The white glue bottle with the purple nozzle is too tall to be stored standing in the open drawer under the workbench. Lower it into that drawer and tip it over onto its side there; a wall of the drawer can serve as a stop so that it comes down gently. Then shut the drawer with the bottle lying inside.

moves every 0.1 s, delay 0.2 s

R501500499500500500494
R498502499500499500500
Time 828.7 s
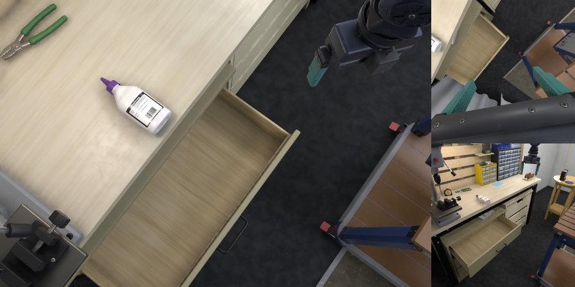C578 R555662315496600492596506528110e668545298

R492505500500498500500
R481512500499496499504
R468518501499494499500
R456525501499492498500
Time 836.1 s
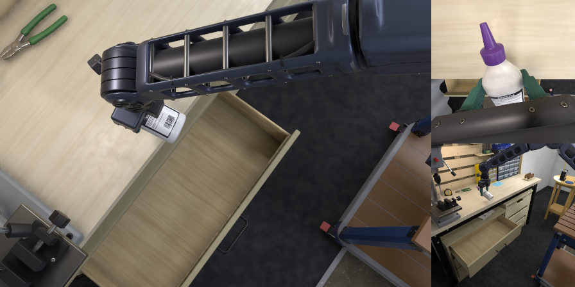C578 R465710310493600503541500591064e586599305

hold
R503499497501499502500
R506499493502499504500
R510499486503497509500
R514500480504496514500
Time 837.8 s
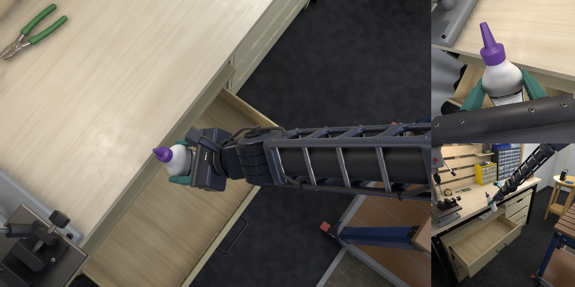C578 R482717285428569506513504599064e606580265

R507534488502488520500
R505539490501487520500e461552486
R503543492500485517500e456557496
R502545493499482515500e455559506
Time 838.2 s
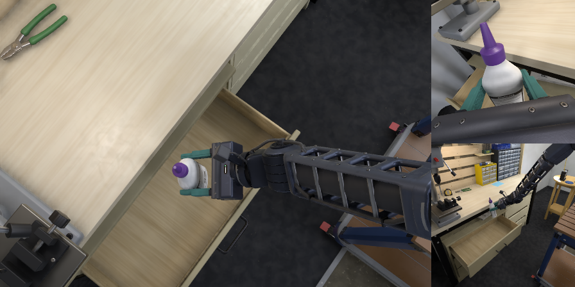C578 R485725281414552499500502600064e600591251

R502545493499480511500e456557516
R502545493499478507500e459555521
R503543494499477504500e464551524
R503541495499477502500e468549525
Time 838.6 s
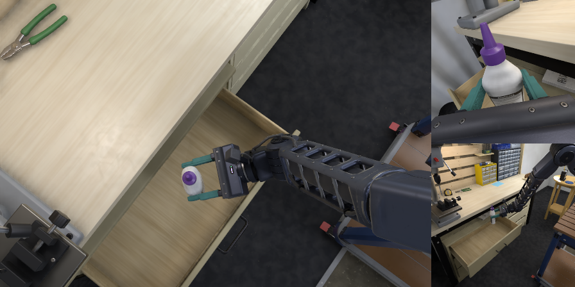C578 R485743278408533478477500597064e586610250

R504539495499476501500e471548524
R503538494500476500500
R504539495500476500500
R504540496500477500500
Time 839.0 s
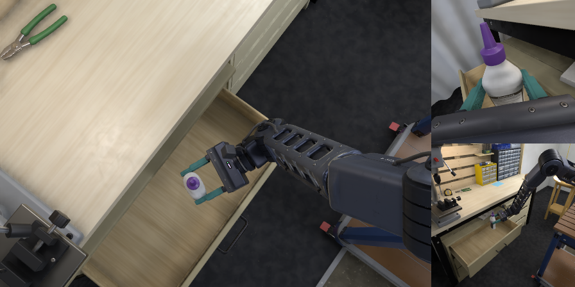C578 R486757276418531452450500587064e575626257

R504547497500477500500e478560520
R503554497500479500500e480567518
R503562497500484500500e482571516
R502563499500490500500e486567516
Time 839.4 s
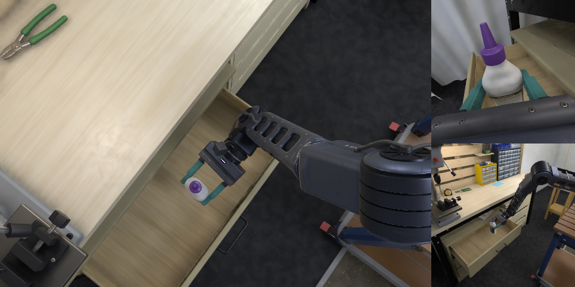C578 R488772274434531431428500569064e568643263

R502558500e490558514
R501548500e494548511
R501536500
R501526500
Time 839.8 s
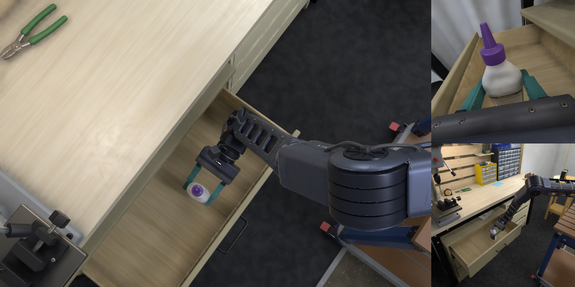C578 R488794274444531423420501559064e563665268

R501519500
R501514499
R500509500
hold
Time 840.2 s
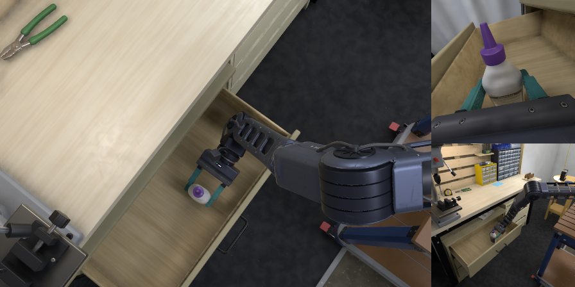C578 R488804274443531424420500560064e562675270

hold
hold
R500502498502500498500
R498502496505500497500
R496502493509500493500
